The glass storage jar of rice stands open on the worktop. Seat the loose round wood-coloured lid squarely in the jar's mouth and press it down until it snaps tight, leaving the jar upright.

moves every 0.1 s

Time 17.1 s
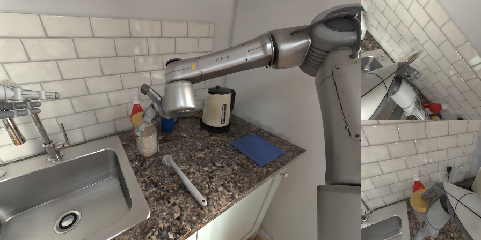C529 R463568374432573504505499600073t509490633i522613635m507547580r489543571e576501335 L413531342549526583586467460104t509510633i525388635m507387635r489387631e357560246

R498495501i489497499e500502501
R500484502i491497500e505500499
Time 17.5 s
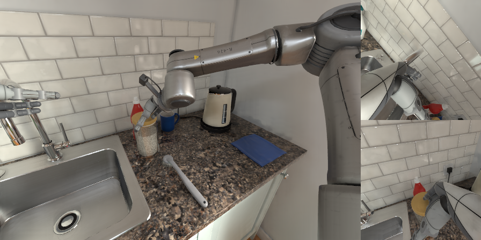C529 R464562374433574502505502600071t509490633i512609634m507547580r489543571e579500332 L413531341549526583585467460104t509510633i525388635m507387635r489387631e358560245

R531473510500499506500i503503500
R544479515501499508500i505503500
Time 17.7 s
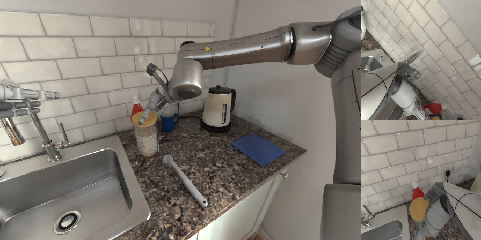C529 R470556376430572502504502600072t509490633i512611634m507547580r489543571e587502330 L414531341549526583585467460104t509510633i525388635m507387635r489387631e358560245

R549483519501499509500
R548484519501498509500
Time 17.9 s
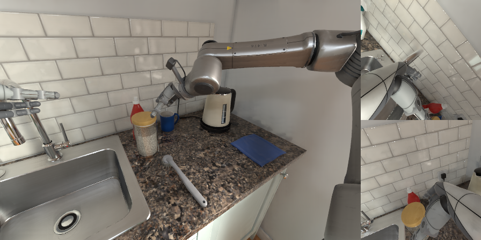C529 R479552380426567502503501600073t509490633i516612634m507547580r489543571e598507327 L413531341549526583586467460104t509510633i525388635m507387635r489387631e357560245

R545483518501498509500
R540484514501499508500
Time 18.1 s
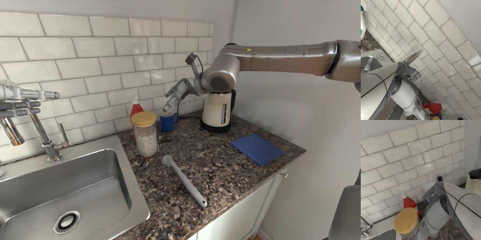C529 R489549384422562501502501600073t509490633i516612634m507547580r489543571e607513323 L413531341549526583586467460104t509510633i525388635m507387635r489387631e357560245

R530488510501500505500
R518493506501500503500
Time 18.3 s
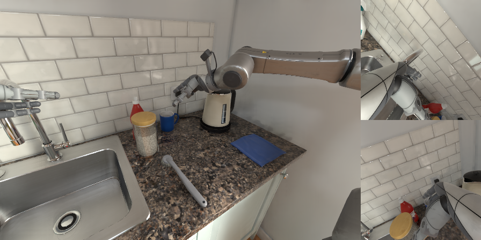C529 R496546387419559501502500600073t509490633i516612634m507547580r489543571e613517320 L413531341549526583586467460104t509510633i525388635m507387635r489387631e357560245

R507497502
hold
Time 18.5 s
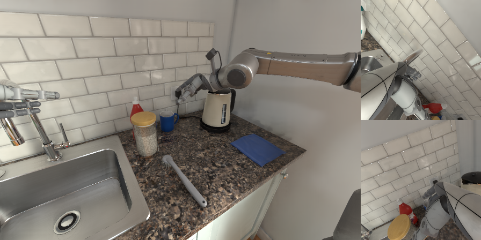C529 R498545388418558502502500600073t509490633i516612634m507547580r489543571e615518320 L413531341549526583586467460104t509510633i525388635m507387635r489387631e357560245

hold
hold
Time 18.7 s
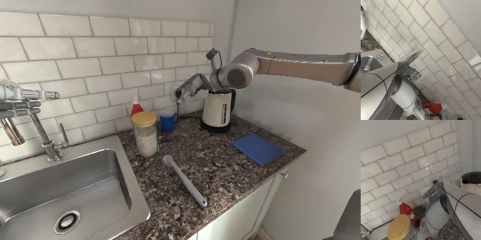C529 R498545388418558502502500600073t509490633i516612634m507547580r489543571e615518320 L413531341549526583586467460104t509510633i525388635m507387635r489387631e357560245

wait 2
R499498497
hold
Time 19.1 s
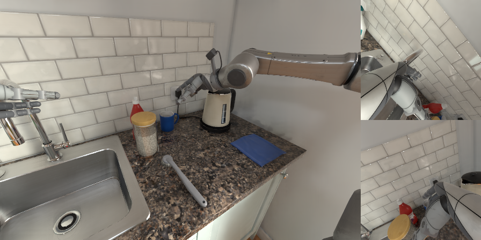C529 R498545388418558502502500600073t509490633i516612634m507547580r489543571e615518320 L413531341549526583586467460104t509510633i525388635m507387635r489387631e357560245

hold
R499499498
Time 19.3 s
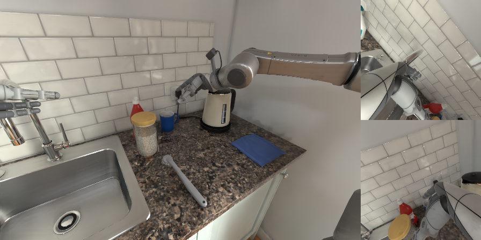C529 R498545388418558502502500600073t509490633i516612634m507547580r489543571e615518320 L413531341549526583586467460104t509510633i525388635m507387635r489387631e357560245

hold
hold
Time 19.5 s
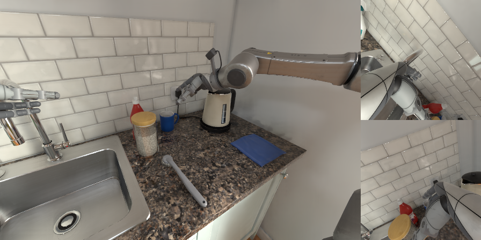C529 R498545388418558502502500600073t509490633i516612634m507547580r489543571e615518320 L413531341549526583586467460104t509510633i525388635m507387635r489387631e357560245

hold
hold
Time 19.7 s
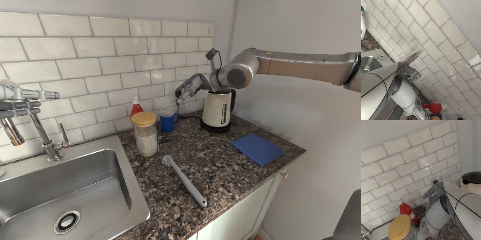C529 R498545388418558501502500600073t509490633i516612634m507547580r489543571e615518320 L413531341549526583586467460104t509510633i525388635m507387635r489387631e357560245

hold
hold
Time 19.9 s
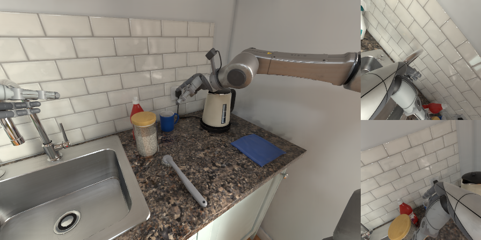C529 R498545388418558501502500600073t509490633i516612634m507547580r489543571e615518320 L413531341549526583586467460104t509510633i525388635m507387635r489387631e357560245

done
